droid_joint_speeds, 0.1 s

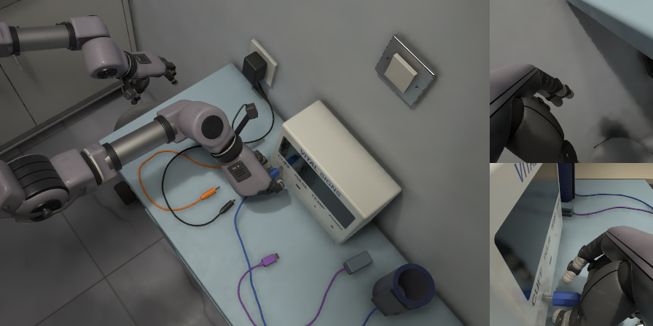R joints 29 3 56 -39 -67 125, 639 -412 876, 57 -5 -82, -23 -97 -10, 18, tips 14 23 124, 22 69 125, 5 43 74, -11 40 66, -27 37 59. L joints 30 -16 40 153 36 -160, 595 -13 734, 0 0 -100, -100 0 0, 96, tips 15 12 123, 26 -105 124, 5 -106 125, -16 -106 122, -40 -102 103. Torso joints 516. Camera 270 -651 1855, 31 27 -91, 79 -61 9

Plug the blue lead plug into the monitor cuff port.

[-0.05, -0.06, -0.07, -0.29, 0.04, 0.45, 0.81, 0.000, 0.000, 0.000, 0.000, 0.000, 0.000, 0.000, 0.000, 0.000, 0.000, 0.000, 0.000, 0.000, 0.000, 0.000, 0.01, 0.00, -0.01, 0.00, 0.00, 0.00, 0.00, 0.000, 0.000, 0.000, 0.000, 0.000, 0.000, 0.000, 0.000, 0.000, 0.000, 0.000, 0.000, 0.000, 0.000, 0.000, 0.000]
